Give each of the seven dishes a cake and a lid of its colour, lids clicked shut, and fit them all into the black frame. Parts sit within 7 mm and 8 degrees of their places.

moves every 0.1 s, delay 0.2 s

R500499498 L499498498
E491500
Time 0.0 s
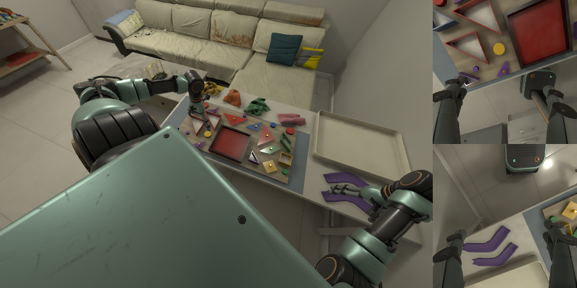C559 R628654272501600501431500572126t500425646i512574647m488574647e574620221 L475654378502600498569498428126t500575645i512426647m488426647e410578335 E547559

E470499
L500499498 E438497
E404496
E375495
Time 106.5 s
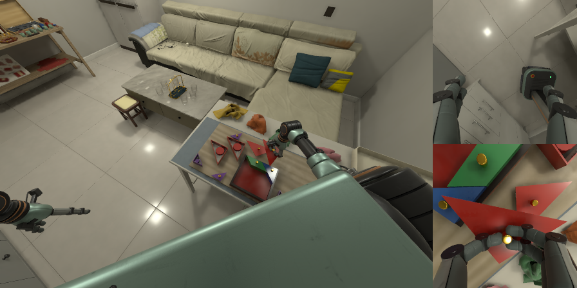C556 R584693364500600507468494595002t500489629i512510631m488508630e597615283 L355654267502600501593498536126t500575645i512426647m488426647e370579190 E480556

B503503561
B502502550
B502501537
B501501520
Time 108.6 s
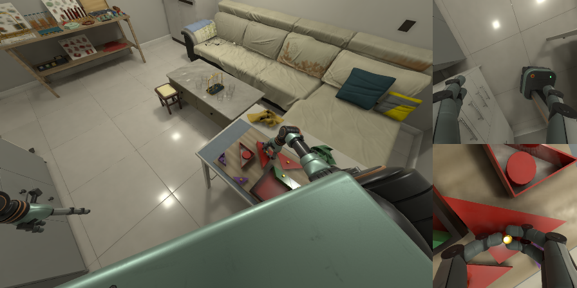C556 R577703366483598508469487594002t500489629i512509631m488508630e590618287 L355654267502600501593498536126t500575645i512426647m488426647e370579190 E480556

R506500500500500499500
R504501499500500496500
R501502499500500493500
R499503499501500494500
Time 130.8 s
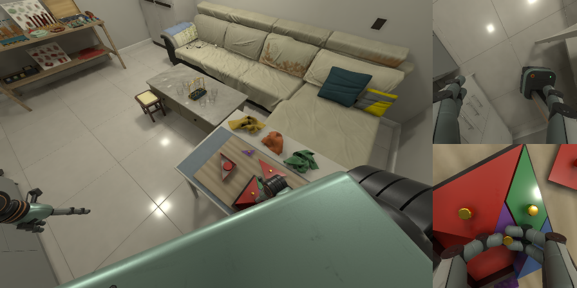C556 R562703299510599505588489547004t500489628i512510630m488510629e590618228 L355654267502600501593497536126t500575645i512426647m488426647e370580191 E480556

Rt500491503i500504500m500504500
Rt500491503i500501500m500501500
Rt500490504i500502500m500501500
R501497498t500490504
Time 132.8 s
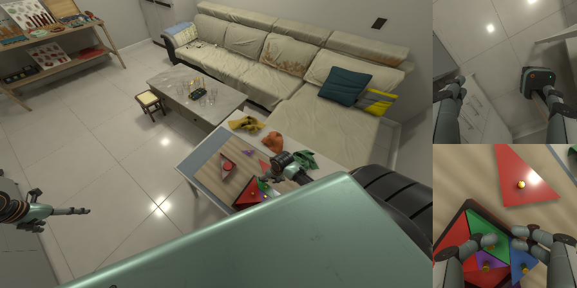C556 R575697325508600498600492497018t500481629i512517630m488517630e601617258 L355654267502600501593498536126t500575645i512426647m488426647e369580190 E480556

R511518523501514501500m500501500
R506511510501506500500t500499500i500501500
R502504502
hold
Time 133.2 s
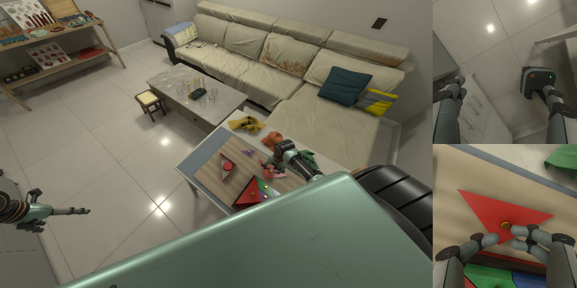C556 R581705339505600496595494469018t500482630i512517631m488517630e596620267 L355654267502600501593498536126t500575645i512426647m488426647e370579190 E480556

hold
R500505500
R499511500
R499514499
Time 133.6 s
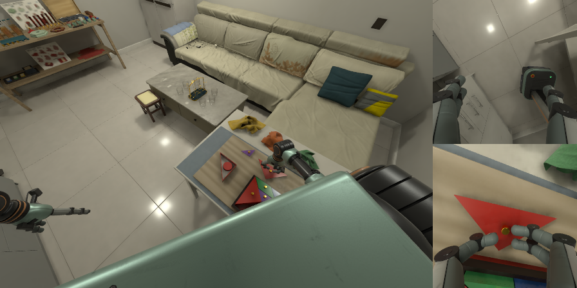C556 R581705339506600497595493469019t500482629i512517631m488517630e595620268 L355654267502600501593498536126t500575645i512426647m488426647e370579190 E480556

R499512498t500503500i500497500m500497500
R501509498t500503499i500498499m500498499
R501506499t500503500i500497500m500497500
Rt500504500i500495500m500496500
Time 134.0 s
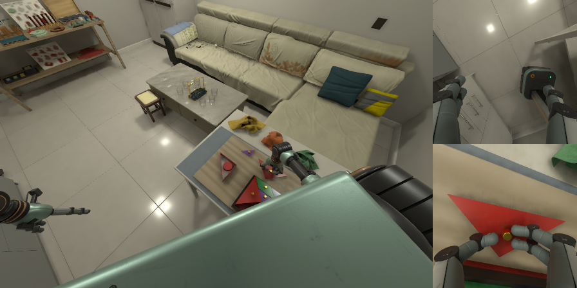C556 R581711339506600496595493469017t500483629i512516631m488516630e592622268 L355654267502600501593498536126t500575645i512426647m488426647e370579190 E480556

Rm500496501
R500499500t500503500i500495500m500496500
Rt500503500i500499500m500495500
Rt500503500i500501500m500495500
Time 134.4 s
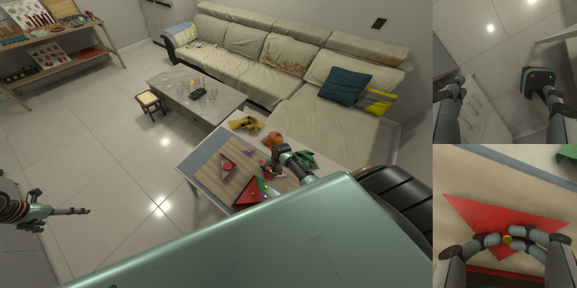C556 R581712339506600496595493469008t500487629i512512631m488512631e591623268 L355654267502600501593498536126t500575645i512426647m488426647e370580190 E480556

Rt500499500i500499500m500499500
Rt500501498i500496498m500498498
Rt500504497i500493497m500496497
Rt500505497
R501498499t500506497m500496498
R500490499i500495498m500496498
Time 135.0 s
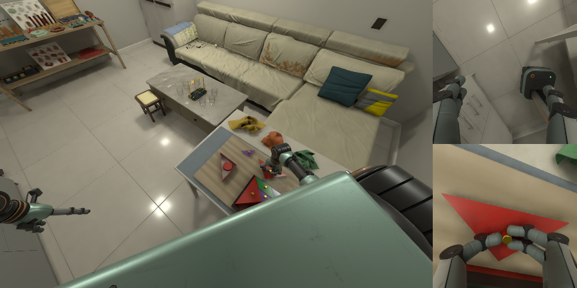C556 R581712339506600497595494469005t500488629i512510630m488510630e591623268 L355654267502600501593498536126t500575645i512426647m488426647e370580190 E480556

R497481500500497500500
R487472502500486500500i500494497m500495498
R475469503500473500500t500506497i500493497
R463477504500461500500t500507496i500493496m500494497
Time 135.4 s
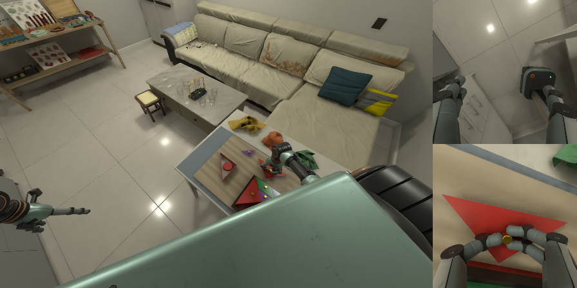C556 R580707339506600497596494472004t500489629i512510631m488509630e593621267 L355654267502600501593498536126t500575645i512426647m488426647e370579190 E480556

R456490505500453500500t500508496i500492496
R451498505500448500500m500494497
R451499505500447500500m500493497
R453498505500448500500
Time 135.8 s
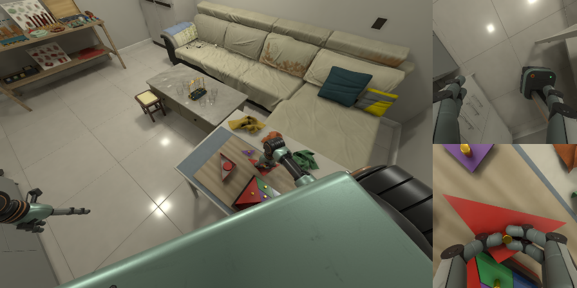C556 R564700342507600501595494530003t500489629i512510631m488509630e582627266 L355654267502600501593498536126t500575645i512426647m488426647e369580190 E480556

R452498506500447500500
R452499507500447500500
R453499507500449500500
R451499507500448501500
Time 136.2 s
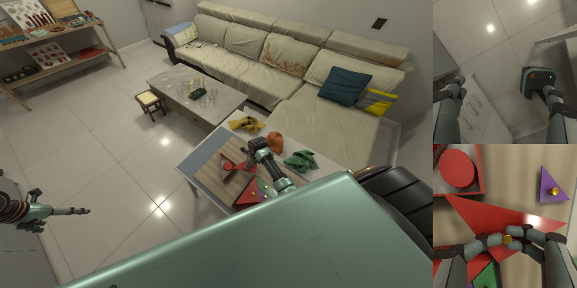C556 R543700345505600505550493587003t500489629i512509631m488509631e565632266 L355654267502600501593498536126t500575645i512426647m488426647e370579190 E480556

R453499506500450501500
R464498504500461500500
R476498502500473500500
R489498501500486500500
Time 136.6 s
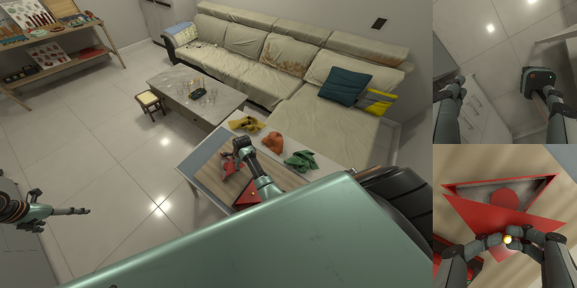C556 R523700347500600506481494598003t500489629i512509631m488508631e550632269 L355654267502600501593498536126t500575645i512426647m488426647e370579190 E480556

hold
hold
hold
hold
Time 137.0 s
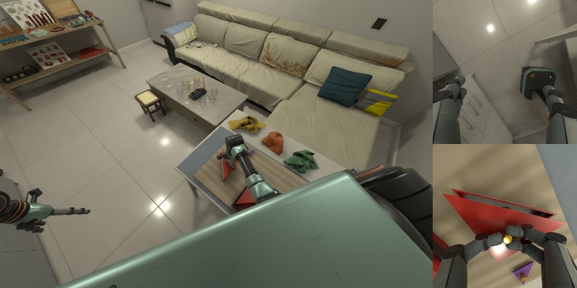C556 R518700348500600506464494593003t500489629i512509631m488508631e547632270 L355654267502600501593498536126t500575645i512426647m488426647e370579190 E480556

hold
R497501497501499507500
R493503496502499512500
R494503496502499511500
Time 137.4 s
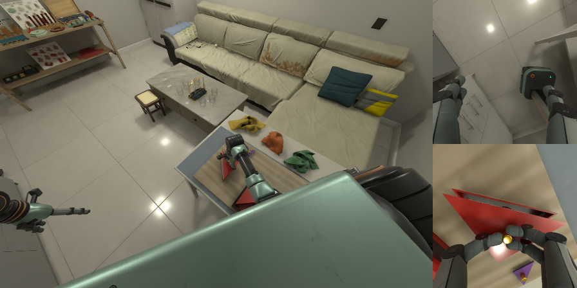C556 R517700348496600507464493593003t500489629i512509631m488508631e548632269 L355655267502600501593497536126t500575645i512426647m488426647e370579190 E480556

R496503497501499508500
R499504498
R500505498
R501504499
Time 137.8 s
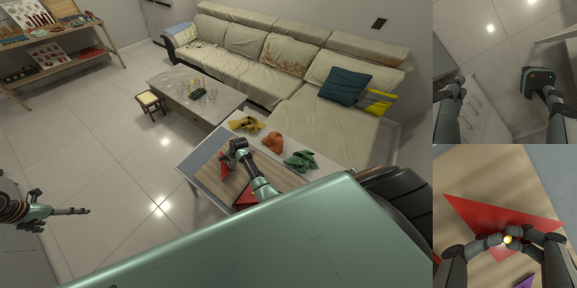C556 R514702347485598508464487592002t500489629i512509631m488508631e552633268 L355654267502600501593498536126t500575645i512426647m488426647e370579190 E480556

R503502499
R506501500
R507500499500500498500
R505501499500500496500
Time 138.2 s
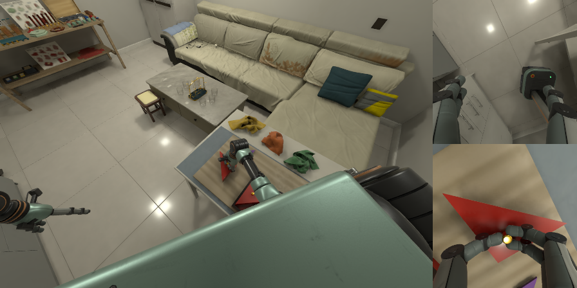C556 R515704347485598508464487592002t500489629i512509631m488508631e553633268 L355654267502600501593497536126t500575645i512426647m488426647e370579190 E480556

R502502500501500494500
R501503499501500494500
R500503499500500495500
R501506499
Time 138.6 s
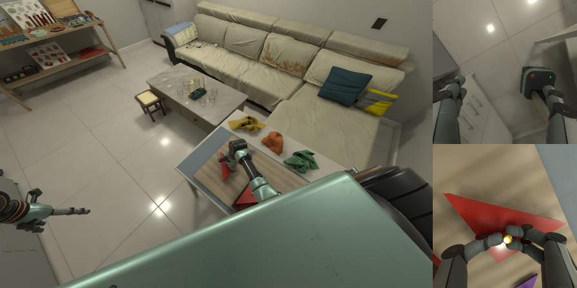C556 R516705347492599509463489592002t500490629i512509631m488508631e550633268 L355654267502600501593498536126t500575645i512426647m488426647e370579190 E480556

R501510499
R502512499
R502515499
R502515499
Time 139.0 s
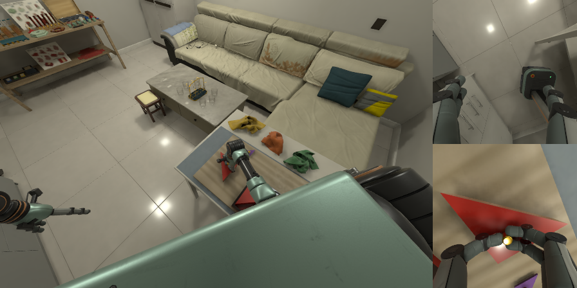C556 R516707348494599509463489592001t500490627i512509629m488508629e548632270 L355654267502600501593497536126t500575645i512426647m488426647e370580191 E480556

R502512499499500500500
R502504499
R502495499
R502486499
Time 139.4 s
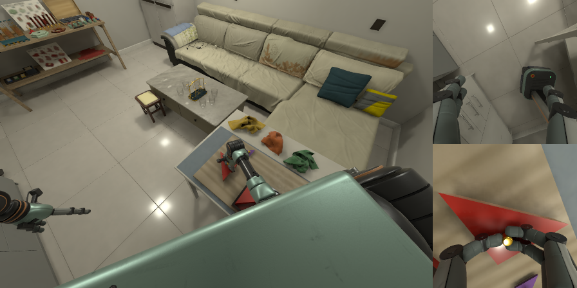C556 R516706348494599509463489592002t500489627i512508629m488508629e548632270 L355655268502600501593497536126t500575645i512426647m488426647e370580191 E480556

R502477497
R505466488501497500500
R510461476500492500500
R518465463500487501500
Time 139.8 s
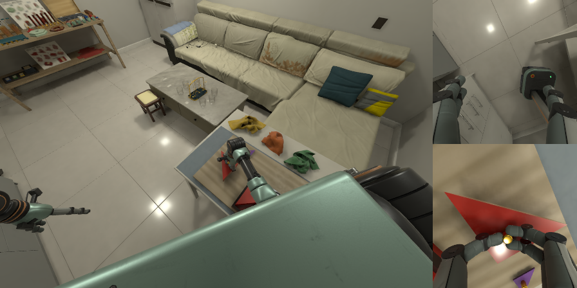C556 R517698345494599509461490592002t500490629i512509631m488508631e549633264 L355654267502600501593498536126t500575645i512426647m488426647e370579189 E480556

R525474452500483501500
R529485445500481500500
R530493444500481500500
R529498445499481500500
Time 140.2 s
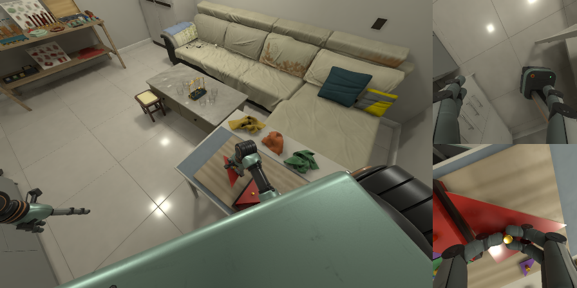C556 R526688327492599508442489581002t500490629i512509631m488508631e560633248 L355654267502600501593498536126t500575645i512426647m488426647e370579190 E480556

R528499445499480500500
R528499445500480500500
R528499446500481500500
R528499446499481500500
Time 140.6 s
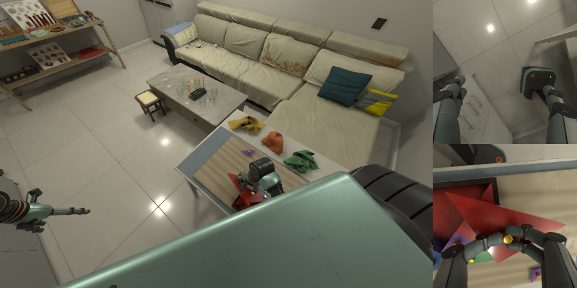C556 R537687304491599505422489561002t500490629i512509631m488508631e577625229 L355654267502600501593497536126t500575645i512426647m488426647e370580190 E480556

R525500450499482500500
R520505460500486500500
R513511474500491501500
R507509488
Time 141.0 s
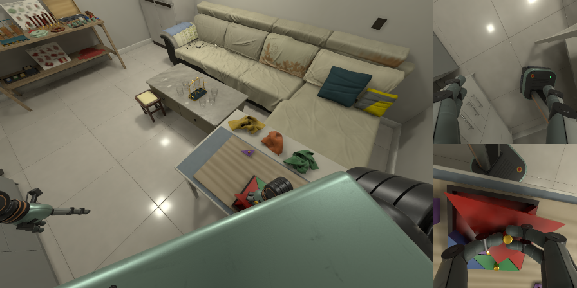C556 R547688284490599502409490540002t500490629i512509631m488508631e592610217 L355654267502600501593498536126t500575645i512426647m488426647e369580191 E480556

R502503497
R500499500
hold
hold
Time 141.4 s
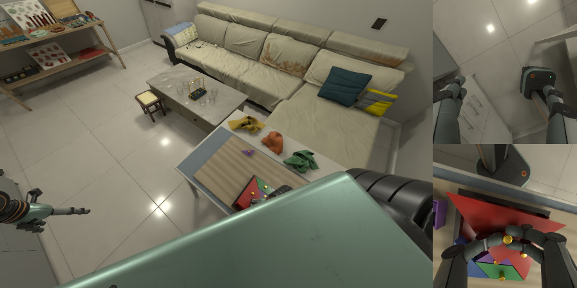C556 R548691281489599502408489537002t500490629i512509631m488508631e594608215 L355654267502600501593498536126t500575645i512426647m488426647e370580190 E480556

R501498499500499500500
R501499500
R501500501498498501500
R501502501497498501500
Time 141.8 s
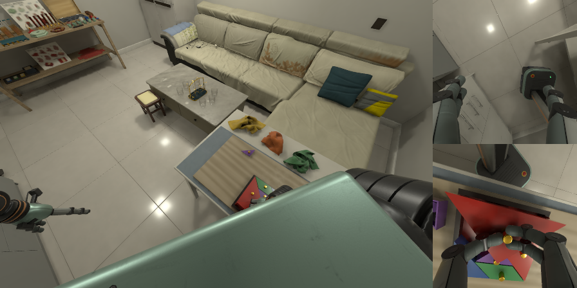C556 R548691281489599502407490536002t500490629i512509631m488508631e594608215 L355654267502600501593498536126t500575645i512426647m488426647e370580191 E480556

R501502501498498501500
R500503500499499501500
R500504500
R500505499
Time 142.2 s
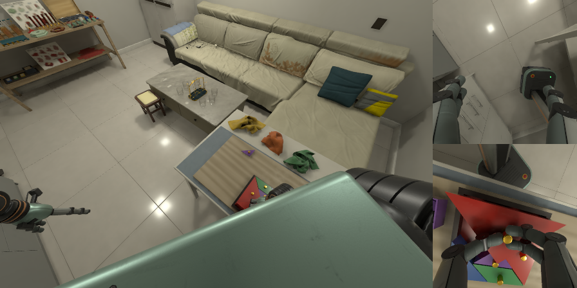C556 R548693281488599498407489534002t500490629i512509631m488508631e594609217 L355654267502600501593498536126t500575645i512426647m488426647e370580190 E480556

R500507500
R501507500
R501504500
hold
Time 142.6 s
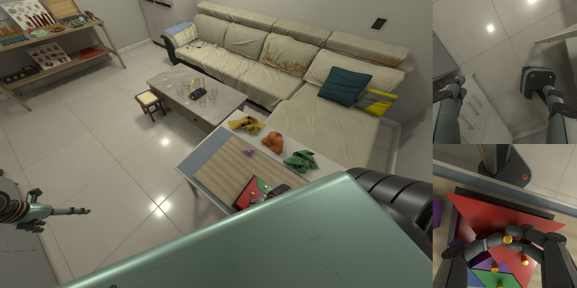C556 R548696281488599498407489534002t500490629i512509631m488508631e593611217 L355654267502600501593498536126t500575645i512426647m488426647e370580191 E480556

hold
R500503499
R499508500499499500500
R499510500
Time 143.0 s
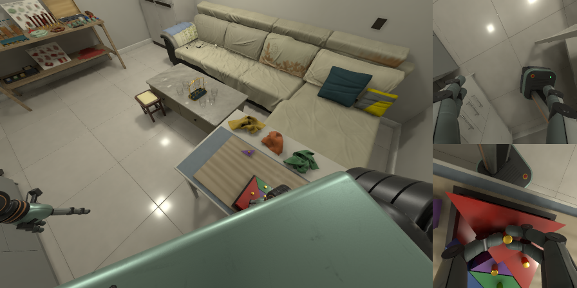C556 R548697281488599498407489534002t500490629i512509631m488508631e592611217 L355654267502600501593498536126t500575645i512426647m488426647e370580190 E480556

R499509500
R500509500
R500510500m500494496
R501506500t500504497i500496497m500498497
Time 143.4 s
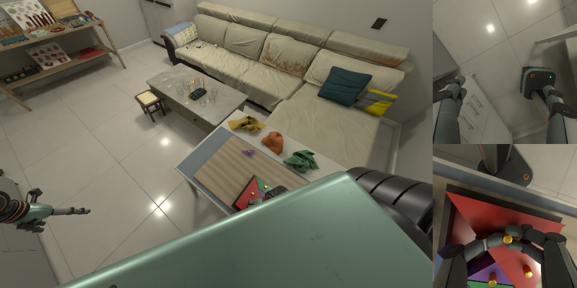C556 R548702281488599497406490533002t500490629i512509631m488508631e588613217 L355654267502600501593498536126t500575645i512426647m488426647e370580190 E480556

Rt500497500i500504499m500505500
Rt500492502i500508500m500509501
R501502500t500491502i500509500m500510501
Rt500491502i500509501m500510502
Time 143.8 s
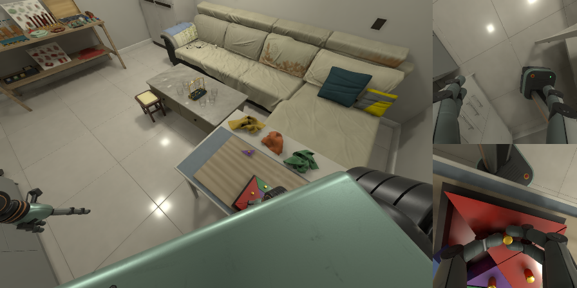C556 R548703281488599497406490533006t500488628i512511630m488510629e588614218 L355654267502600501593497536126t500575645i512426647m488426647e370580191 E480556

Rt500492503i500504501m500505501
Rt500492502i500501500m500501500
Rt500490503i500502500m500502500
R503497498t500486504i500505500m500505500
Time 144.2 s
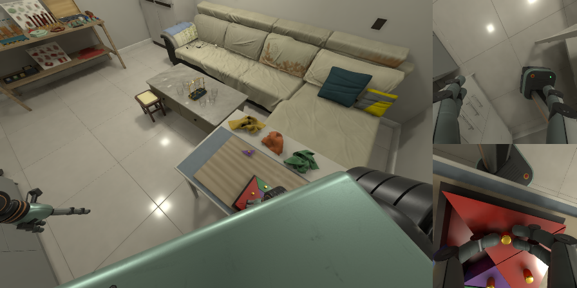C556 R548703282488599498406490533020t500482628i512519631m488519631e588614218 L355655267502600501593497536126t500575645i512426647m488426647e370580191 E480556

R502492498t500486504
R501486499
R500482499t500500499
R500487498t500506499
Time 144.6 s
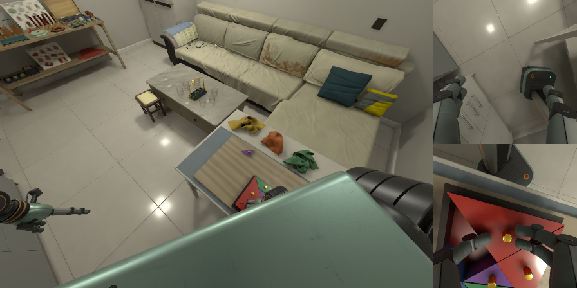C556 R547700281488599497406490533038t500468631i512523631m488523631e589613217 L355654267502600501593498536126t500575645i512426647m488426647e370580191 E480556

Rt500507499
Rt500505499
R501500500
R501500502t500504500i500496500m500495500
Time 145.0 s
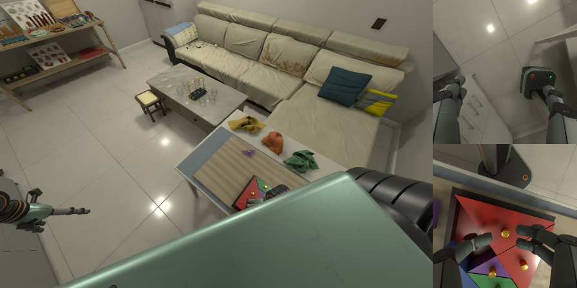C556 R547697281488599497406490533033t500474630i512524631m488524631e590612217 L355654267502600501593498536126t500575645i512426647m488426647e370580191 E480556

R502500510500502500500t500504500i500495500
R503499521501504500500i500495500m500495500
R504499538501506499500t500503500i500496500m500496500
R504499553501508499500t500503500
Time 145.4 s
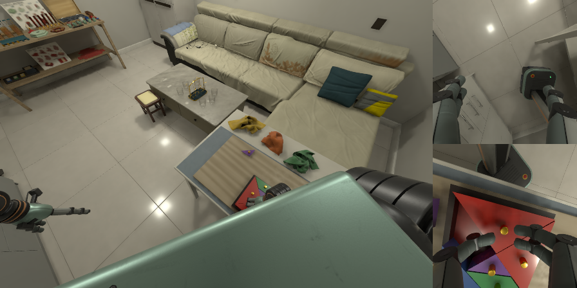C556 R548697285488599498407490536025t500478630i512520631m488520631e592613221 L355654267502600501593497536126t500575645i512426647m488426647e370580191 E480556

R505499564501510499500t500501500i500499500m500499500
R505499568501511499500t500501498i500497499m500497499
R504500567501511498500t500501500i500499500m500500499
R504501566501511498500t500502499i500498499m500498499
